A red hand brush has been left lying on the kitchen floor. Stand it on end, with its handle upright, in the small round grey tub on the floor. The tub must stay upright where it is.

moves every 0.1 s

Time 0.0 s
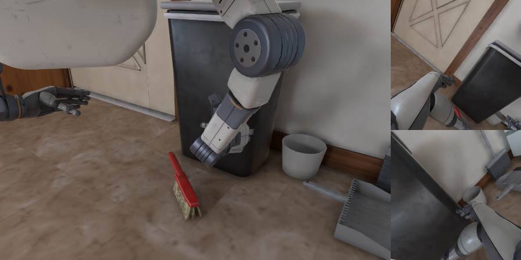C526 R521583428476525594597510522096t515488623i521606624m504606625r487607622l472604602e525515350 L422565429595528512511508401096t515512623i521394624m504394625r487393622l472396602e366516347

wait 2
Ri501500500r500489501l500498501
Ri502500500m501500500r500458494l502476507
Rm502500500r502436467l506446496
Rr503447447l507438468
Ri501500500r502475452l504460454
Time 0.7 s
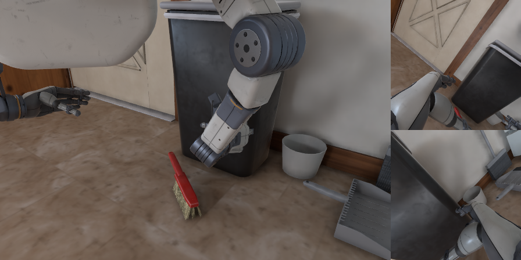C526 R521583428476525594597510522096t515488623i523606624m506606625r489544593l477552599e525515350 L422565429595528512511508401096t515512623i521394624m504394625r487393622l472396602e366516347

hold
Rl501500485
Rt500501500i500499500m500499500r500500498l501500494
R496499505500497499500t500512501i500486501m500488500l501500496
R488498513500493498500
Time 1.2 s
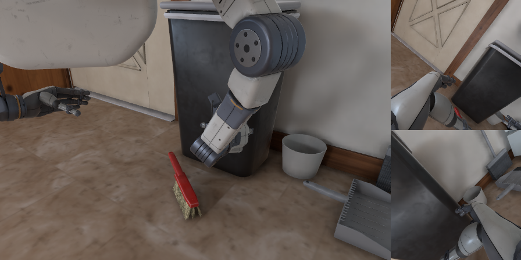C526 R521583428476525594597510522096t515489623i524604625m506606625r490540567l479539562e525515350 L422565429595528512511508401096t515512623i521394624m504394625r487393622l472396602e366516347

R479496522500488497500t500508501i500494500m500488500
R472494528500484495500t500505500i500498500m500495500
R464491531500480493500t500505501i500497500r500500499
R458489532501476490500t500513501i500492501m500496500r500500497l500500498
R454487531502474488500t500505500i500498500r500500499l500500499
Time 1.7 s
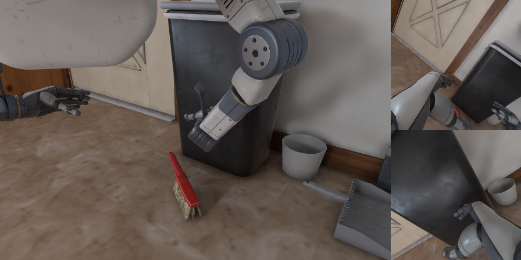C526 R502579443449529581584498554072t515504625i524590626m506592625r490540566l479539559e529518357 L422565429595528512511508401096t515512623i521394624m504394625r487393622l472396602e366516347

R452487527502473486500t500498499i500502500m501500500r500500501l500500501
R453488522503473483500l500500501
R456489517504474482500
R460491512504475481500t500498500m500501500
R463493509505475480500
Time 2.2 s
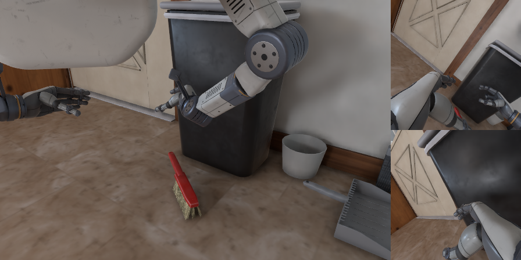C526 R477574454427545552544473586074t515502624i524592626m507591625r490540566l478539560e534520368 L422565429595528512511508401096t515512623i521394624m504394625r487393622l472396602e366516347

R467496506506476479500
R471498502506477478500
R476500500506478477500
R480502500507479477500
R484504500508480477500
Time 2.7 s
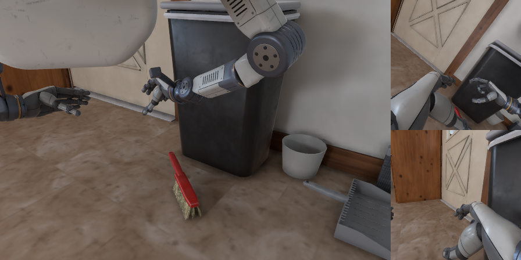C526 R462574454435571528490455589075t515502624i524592626m507592625r490540566l478539560e536521376 L422565429595528512511508401096t515512623i521394624m504394625r487393622l472396602e366516347

R488505500508481477500
R491507500507481476500
R495508500507481475500
R499509501507482475500
R502509501507483475500
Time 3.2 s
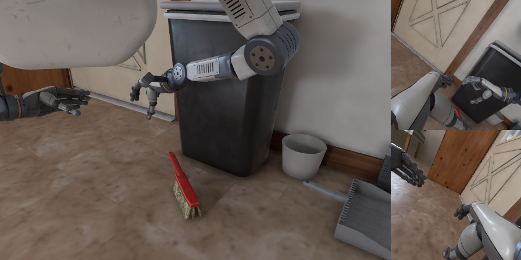C526 R459579454465591521440461570075t515502624i524592626m507592625r490540566l478539560e536522384 L422565429595528512511508401096t515512623i521394624m504394625r487393622l472396602e366516347

R505510501506483474500e499502515
R509511502506483474500e499501517
R512511502504483474500e500499520
R514510502503483473500
R515509501502483473500
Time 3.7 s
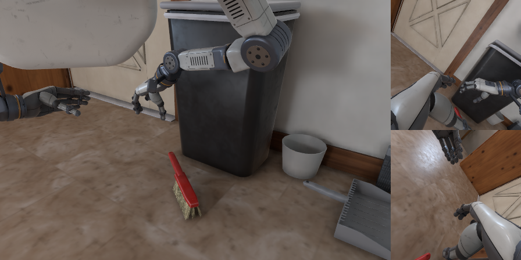C526 R466585455506596526409495541075t515502624i524592626m507592625r490540566l478539560e535522394 L422565429595528512511508401096t515512623i521394624m504394625r487393622l472396602e366516347

R517509500500484473500
R517507498497484473500
R516506495494484474500
R515505491491484475500
R513503487488483476500
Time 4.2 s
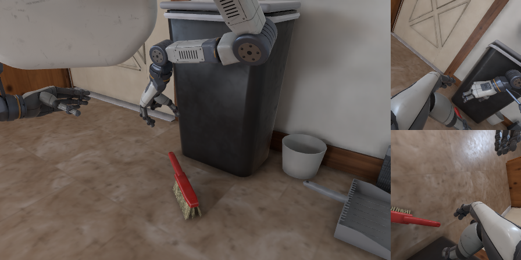C526 R476589453544586527410543510075t515502624i524592626m506592625r490540566l478539560e532522406 L422565429595528512511508401096t515512623i521394624m504394625r487393622l472396602e366516347

R510501484486485479500
R506500484486487483500
R502499486488490487500
R500498488491493491500
R500499492494496495500
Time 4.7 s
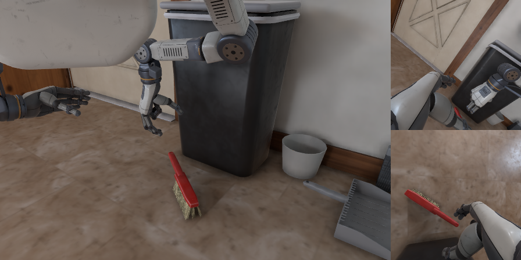C526 R480588445562575522428566479075t515502624i524592626m506592625r490540566l478539560e524523414 L422565429595528512511508401096t515512623i521394624m504394625r487393622l472396602e366516347

hold
hold
hold
R500502500 L500502500
R500508500e500509499 L500508500e500508500
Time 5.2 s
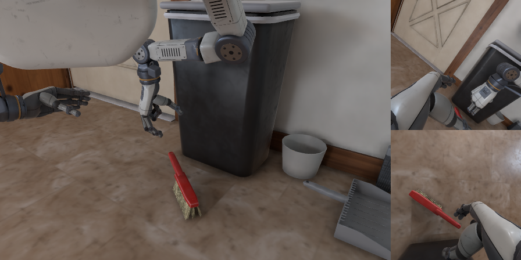C526 R480589444563575521429567476075t515502624i524592626m506592625r490540566l478539560e523524414 L422566429595528512511508401096t515512623i521394624m504394625r487393622l472396602e367516347

R500516500e500518499 L500516500e500517500
R500522500e500522499 L500522500e500522500
R500526500e499522499 L500526500e502524502
R500525500e499522499 L500525500e502523502
R500521500e500521500 L500521500e500521500
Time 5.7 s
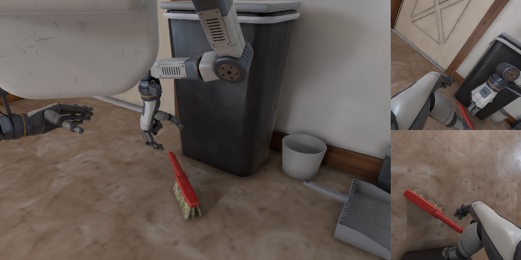C526 R480601444563575521429567476075t515502624i524592626m506592625r490540566l478539560e523535414 L422579429595528512511508401096t515512623i521394624m504394625r487393622l472396602e367528348

R500520500e500521500 L500521500e500521500
R500520500e501520500 L500520500e500520500
R500520500e500520500 L501519500e500520500
R500517500e501519500 L500517500e499519499
R500512500e502518501 L500513500e497515498
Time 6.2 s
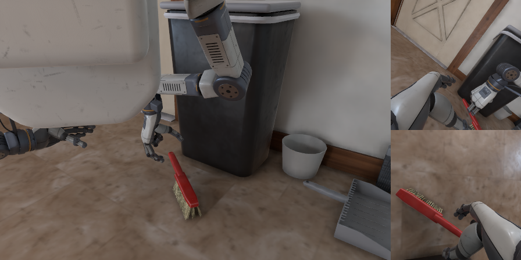C526 R480612444563575521429567476075t515502624i524592626m506592625r490540566l478539560e523546414 L422589429595528512511508401096t515512623i521394624m504394625r487393622l472396602e367539348

R500505500
hold
hold
hold
R500502500t500502500m500499500
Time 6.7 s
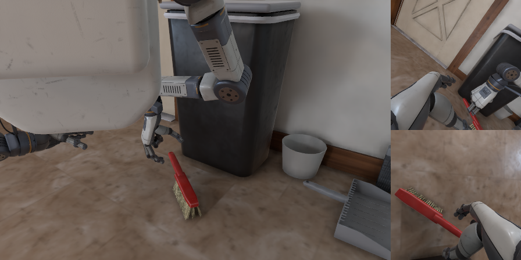C526 R480612444563575521429567476075t515502624i524592626m506592625r490540566l478539560e523548414 L422590429595528512511508401096t515512623i521394624m504394625r487393622l472396602e366540347

R501512500t500506500i500491500m500495500
R503522499
R506529499t500505500i500496500m500495500
R509530501t500505500i500497500m500495500
R510527502m500498500r500500499l501500500
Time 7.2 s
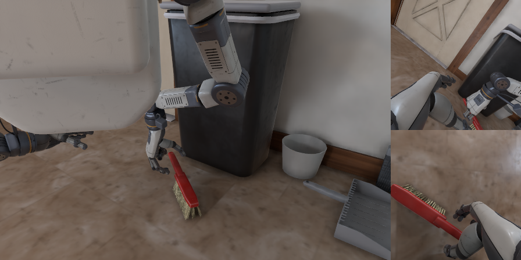C526 R483625445564574520430567476060t515509624i524584626m506585625r490540566l478539560e522550413 L422590429595528512511508401096t515512623i521394624m504394625r487393622l472396602e366540347

R510522503500500501500t501518499i499490499m500492499r500501498l501500498
R510517503t500507500i500497500m500496500r500500499l501500500
R509512502t500498500i500501500m500499500r500500501
R505507501r500500501l500500501
hold
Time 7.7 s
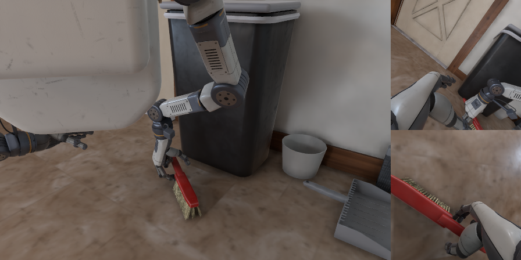C526 R487633446563575520429566476054t515513624i523582625m506582625r490540566l479539559e521550412 L422590429595528512511508401096t515512623i521394624m504394625r487393622l472396602e366540347

R500500500
hold
Rt500506500i500495500m500495500
hold
Rt500506500m500495500
Rt500504500i500495500m500495500
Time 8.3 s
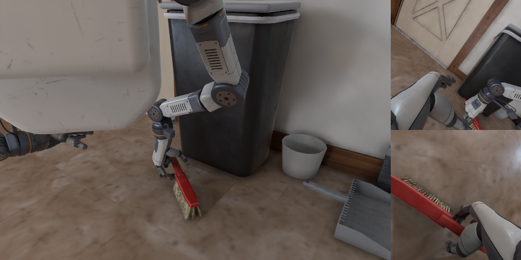C526 R487632446563575520429566476045t515517624i523577626m506577625r490540566l479539560e521550412 L422590429595528512511508401096t515512623i521394624m504394625r487393622l472396602e366540347

Rt500504500i500495500m500495500
Ri500495500m500495500
Rt500504500i500495500m500495500
Rt500504500i500495500m500495500
Rt500504500i500495500m500495500
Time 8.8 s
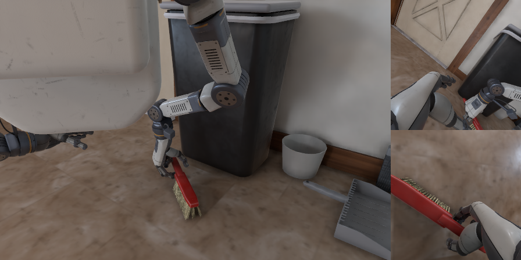C526 R487632446563575520429566476032t515522624i523569626m506569625r490540566l479539560e521550412 L422590429595528512511508401096t515512623i521394624m504394625r487393622l472396602e366540347

Rt500504500i500495500m500495500
Rt500504500i500495500m500495500
Rt500504500i500495500m500495500
Rt500505500i500494500m500495500
Rt500505500i500494500m500495500
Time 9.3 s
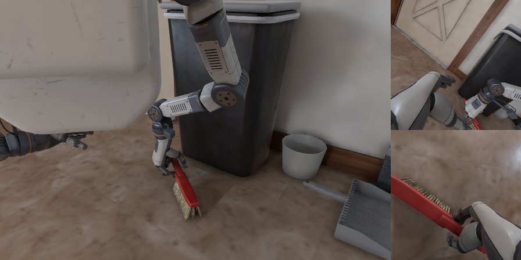C526 R487632446563575520429566476018t516528624i523562626m506562625r490540566l479539560e521550412 L422590429595528512511508401096t515512623i521394624m504394625r487393622l472396602e366540347

Rt500505500i500499500m500495500
Rt499502500m500495500
Rt499499500m500495500
Rm500495500
Rt500499500m500495500
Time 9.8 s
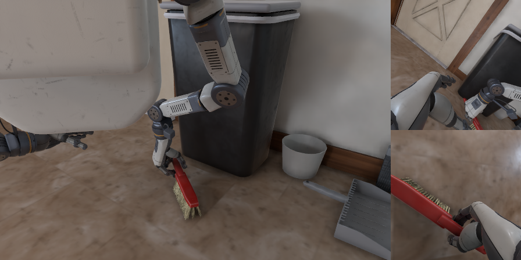C526 R487632446563575520429566476014t515529625i523562626m506555626r490540566l479539560e521550412 L422590429595528512511508401096t515512623i521394624m504394625r487393622l472396602e366540347

Rt501509498i500495499m500497498
Rt503525492i498487496m499491494r500500497l500500498
Rt505538482i497481492m498484489l501500497
Rt504536481i496479490m498483489r500500497
R499499500t504531484i497479490m498483490r500500497l501501497
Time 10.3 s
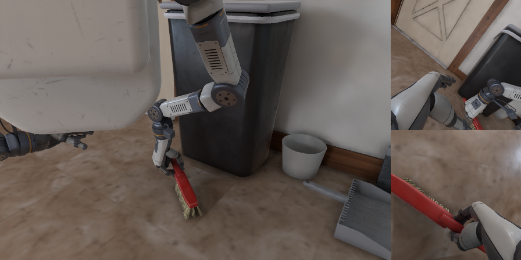C526 R487632446563575520429566476000t515540622i520559624m506551623r490540563l479539557e521550412 L422590429595528512511508401096t515512623i521394624m504394625r487393622l472396602e366540347

Rt504530485r500500497
Rl500500498
R500500500t502530485i494482493r500501497l500500498
hold
R500498500
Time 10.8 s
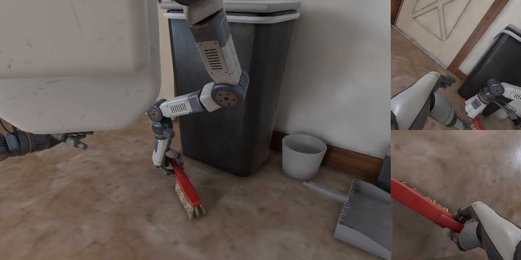C526 R487632446563575521429566477001t516539622i525559624m506551623r490541558l479540553e521550412 L422590429595528512511508401096t515512623i521394624m504394625r487393622l472396602e366540347

R501492498501500500500i495480492m498485491r500501498l500501498
R505485496503500500500
R512477493507500499500
R518472490510500499500i493480491r500501498l500501499
R526470486513500498500
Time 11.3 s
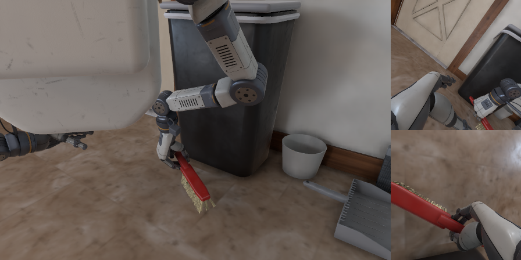C526 R491623443563572529429568484000t516539622i528557624m507551623r490543557l478541552e532546407 L422590429595528512511508401096t515512623i521394624m504394625r487393622l472396602e366540347

R532468484515500498500
R536468482516499498500
R538469482516499498500
R540471482516499497500
R540472484516499497500
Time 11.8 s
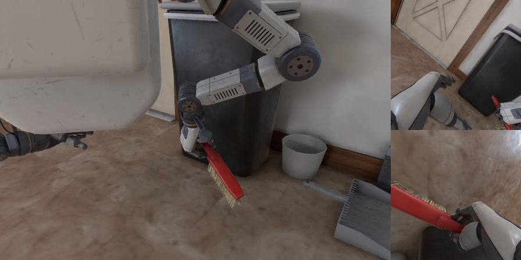C526 R514604434565556552431572507000t516538622i529556623m507551623r490544556l478542551e553528395 L422590429595528512511508401096t515512623i521394624m504394625r487393622l472396602e366540347

R540473485517499498500t504531484i491481491
R541474487517500498500
R541475489517500499500
R542475491518500499500t503528487m499488493
R542475493517501499500t501528486i504481493
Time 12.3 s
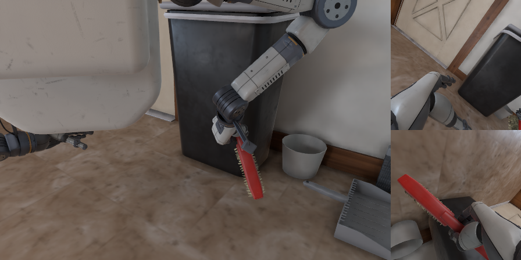C526 R537589428565535568432567530000t519540621i517557623m505546621r490543555l478542551e563504395 L422590429595528512511508401096t515512623i521394624m504394625r487393622l472396602e366540347

R544474496518502500500t500528486i503480492m500491495
R544474500518502501500
R543474502518502501500t497528486i497479491
R541475506517502501500
R541476510517503502500t496528486
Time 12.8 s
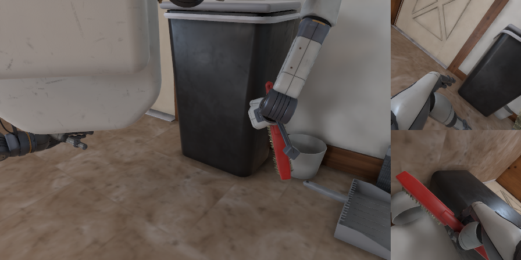C526 R560574429566513574432551552000t519541621i518558624m504546621r490544555l478542551e563492400 L422590429595528512511508401096t515512623i521394624m504394625r487393622l472396602e366540347

R540479515517504504500
R540481520517505505500t496527486i501478490
R539483526515505506500
R539485530514505507500
R536489535514506508500t496529486i497483493
